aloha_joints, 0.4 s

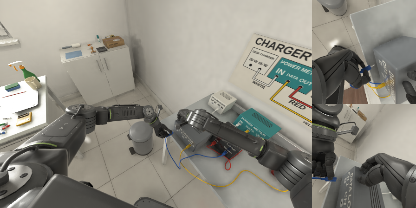R joints 59 26 -83 98 28 -58 56, 535 11 108, 9 5 -100, 89 44 10, 14, tips 12 27 104, 20 53 105, 5 53 105, -8 34 55, -18 33 50. L joints 56 35 -90 74 114 -48 92, 479 45 35, -23 -95 -20, -11 -17 98, 2, tips 15 -28 90, 15 -47 92, 6 -38 53, -8 -36 47, -18 -35 43. Torso joints 810. Base. Head 18 47. Camera 127 24 660, 65 21 -73, 30 -95 0
[0.979, 0.608, -1.568, 1.296, 1.986, -0.845, 1.599, 0.02, 0.015, -0.028, 0.090, 0.015, -0.047, 0.092, 0.006, -0.038, 0.053, -0.008, -0.036, 0.047, -0.018, -0.035, 0.043, 1.035, 0.450, -1.456, 1.705, 0.486, -1.015, 0.973, 0.17, 0.012, 0.027, 0.104, 0.020, 0.053, 0.105, 0.005, 0.053, 0.105, -0.008, 0.034, 0.055, -0.018, 0.033, 0.050, 0.810, 0.000, 0.000, 0.000, 0.310, 0.821]

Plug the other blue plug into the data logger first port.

[0.980, 0.601, -1.566, 1.284, 1.989, -0.851, 1.595, 0.00, 0.016, -0.033, 0.088, 0.017, -0.041, 0.089, 0.006, -0.038, 0.053, -0.008, -0.036, 0.047, -0.018, -0.034, 0.043, 1.027, 0.447, -1.460, 1.690, 0.473, -1.002, 0.974, 0.21, 0.013, 0.024, 0.105, 0.020, 0.053, 0.105, 0.005, 0.053, 0.106, -0.008, 0.034, 0.055, -0.018, 0.033, 0.050, 0.809, 0.000, 0.000, 0.000, 0.309, 0.820]
